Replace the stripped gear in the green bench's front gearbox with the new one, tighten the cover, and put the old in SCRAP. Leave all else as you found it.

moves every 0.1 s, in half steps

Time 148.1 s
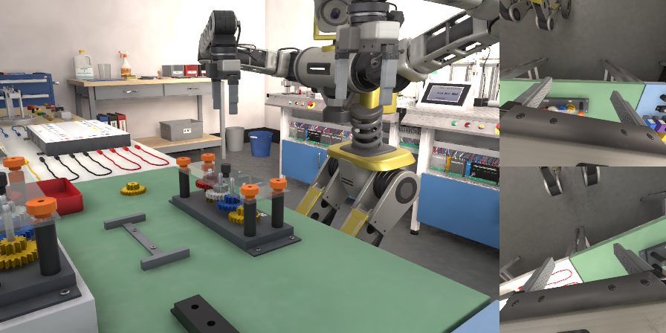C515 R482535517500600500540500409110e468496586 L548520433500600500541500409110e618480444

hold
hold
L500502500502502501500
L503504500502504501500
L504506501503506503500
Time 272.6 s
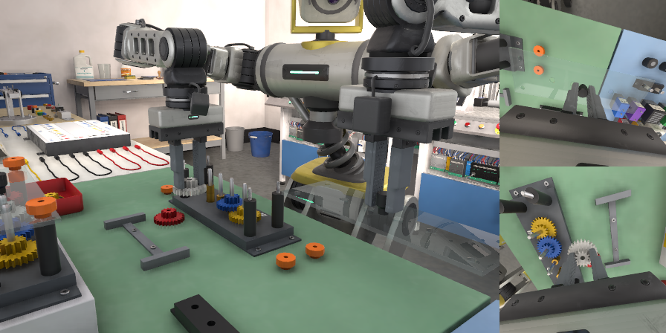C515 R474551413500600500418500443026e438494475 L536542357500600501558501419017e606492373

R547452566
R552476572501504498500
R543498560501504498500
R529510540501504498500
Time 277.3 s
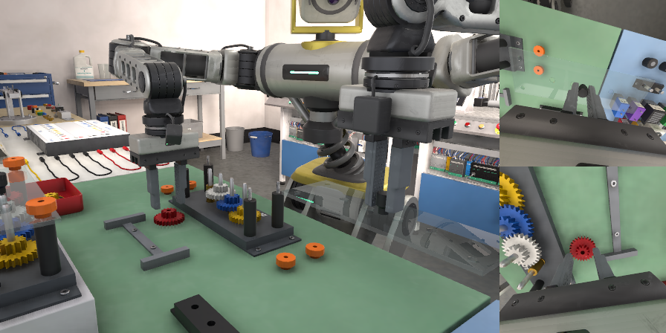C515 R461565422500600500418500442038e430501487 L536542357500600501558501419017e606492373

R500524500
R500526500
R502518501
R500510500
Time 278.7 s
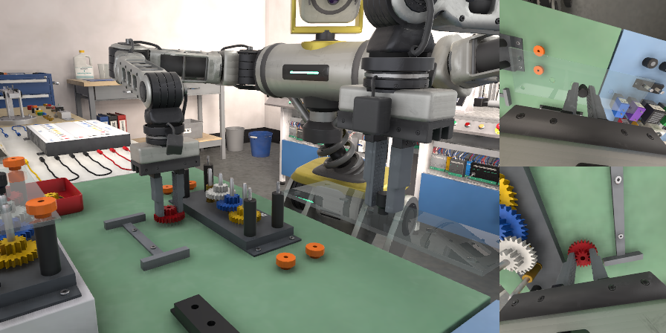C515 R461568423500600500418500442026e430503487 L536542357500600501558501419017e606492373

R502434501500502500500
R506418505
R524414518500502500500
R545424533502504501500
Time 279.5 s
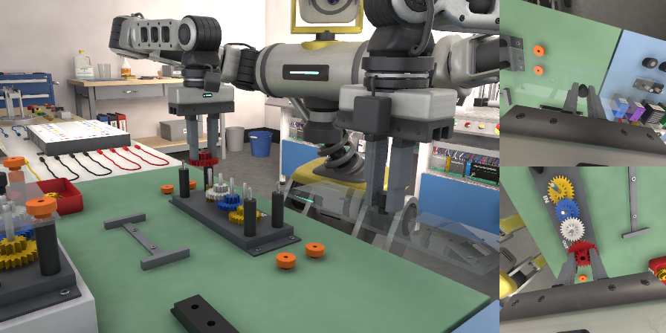C515 R477547435500600500415500447026e431490490 L536542357500600501558501419017e606492373

R520510514
R506504505
hold
hold
R500508500
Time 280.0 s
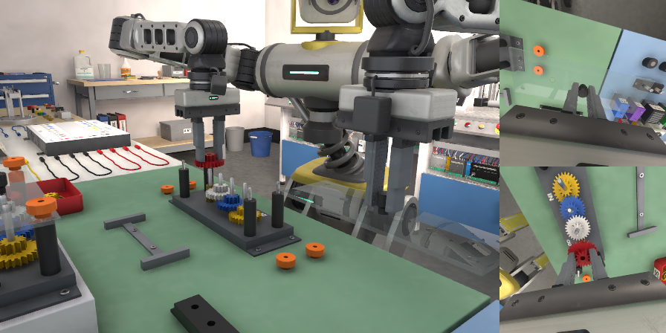C515 R479547436500600500415500447026e431490489 L536542357500600501558501419017e606492373

R501518498
R501518498
R500512500
hold
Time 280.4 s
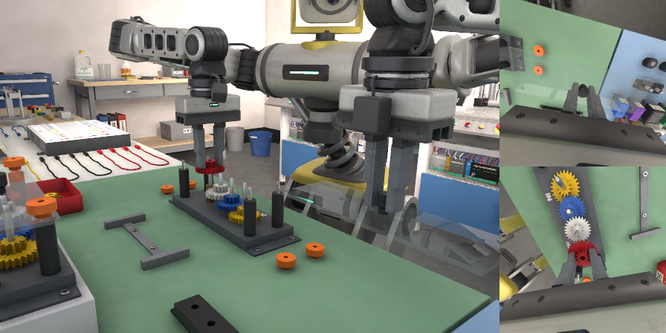C515 R479551435500600500415500447026e431492489 L536542357500600501558501419017e606492373

hold
hold
R500514500
R498526499
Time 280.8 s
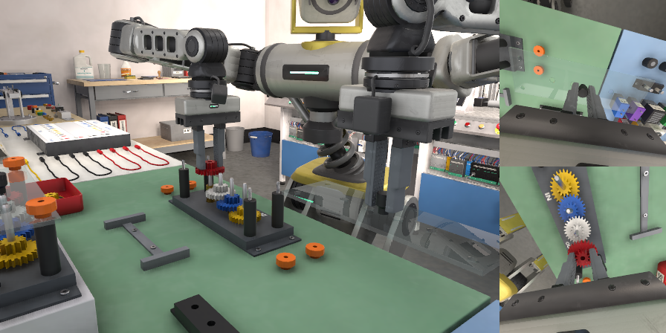C515 R479551436500600500415500447026e431492489 L536542357500600501558501419017e606492373

R500530500
R500524500e498506499
R500516500e500500500
R500508500
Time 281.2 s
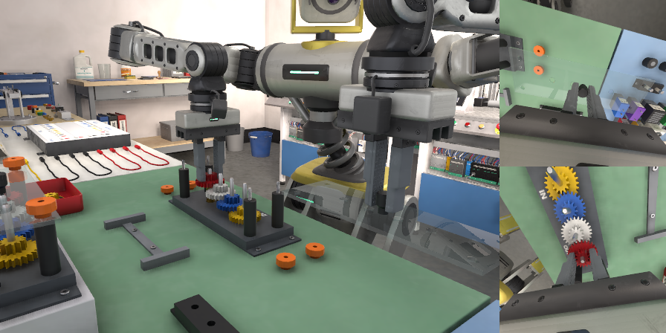C515 R479557435500600500415500447026e430494488 L536542357500600501558501419017e606492373

R500504500
hold
hold
R500500500500500500514
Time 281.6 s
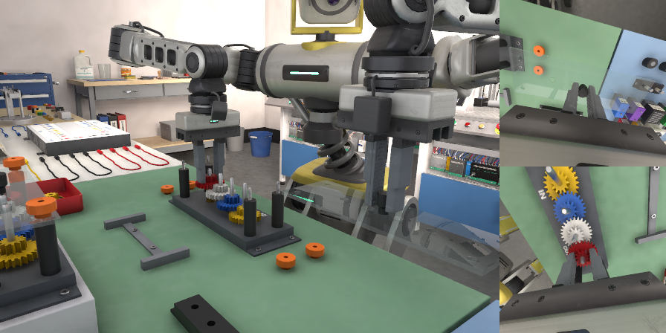C515 R479558435500600500415500447026e430494488 L536542357500600501558501419017e606492373

R500500500500500500512
hold
hold
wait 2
R500480500 L487498518
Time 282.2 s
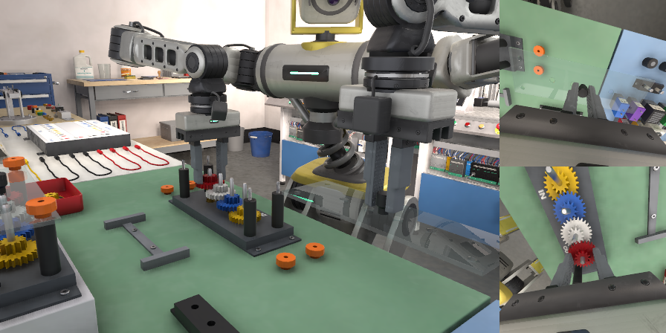C515 R479558435500600500415500447038e430494488 L536542357500600501558501419017e606492373

R499458502 L472498539
R499444502500498500500 L454500563e467476493
R498442506500486500500 L440500580
R488462529500452500500 L436498588
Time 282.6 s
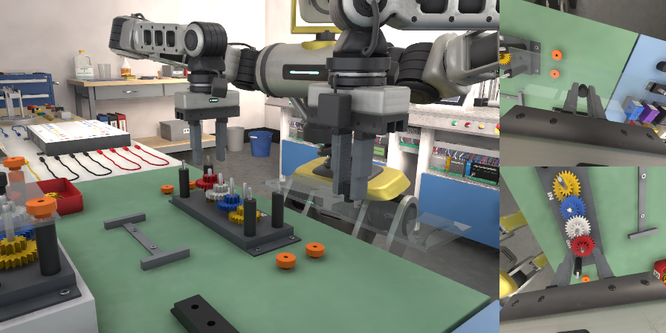C515 R479548436500600500416500446038e431489490 L528542367500600500559500419017e599488372

R475488555500418500500 L434498591
R464500577500400500500 L434500591e424468496
R458502593500396500500 L435500589e417466503
R456512599500396500500 L435498589e413470507
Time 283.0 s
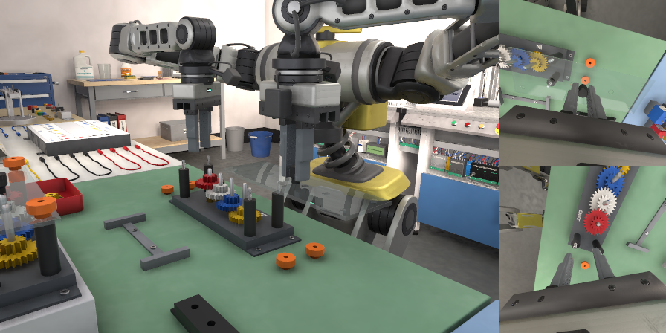C515 R472545451500600499472499404038e425493507 L512542389500600500559500419017e582481371

R458524593501396498500 L435498589e410472513
R467534574503406500500 L435500589e407474521
R479536550502422501500 L435498589e404478527
R489524525502452501500 L435500586e406482534
